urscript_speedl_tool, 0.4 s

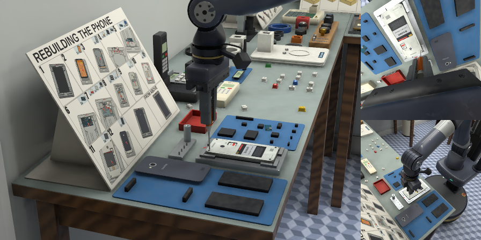R 50 439 1043, 0 100 0, -45 0 -89, 13. Base. Camera 537, -1 39 92, 100 2 0

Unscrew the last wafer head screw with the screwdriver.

speedl(in_tool([0.002, -0.003, -0.002, 0.00, 0.01, 1.97]), a=5)
rq_move(255)
set_base([0.000, 0.000, 0.000])
